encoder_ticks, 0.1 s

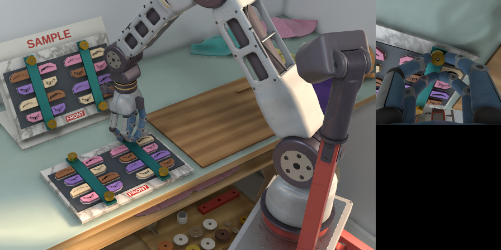R joints 8 34 109 0 41 89, 798 -70 46, -7 0 -100, -10 -99 0, 19, tips 18 -18 146, 18 18 147, -18 7 143, -18 -6 143. Torso joints 383. Base. Camera 94 1056 1051, 34 -73 -59, -89 -46 5
2136,2434,3289,2042,2514,3055,19,18,-18,146,18,18,147,-18,7,143,-18,-6,143,383,0,0,2048

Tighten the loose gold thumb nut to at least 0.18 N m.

2139,2435,3288,2082,2511,3363,5,18,-7,142,18,3,141,-18,5,142,-18,-4,142,383,0,0,2048
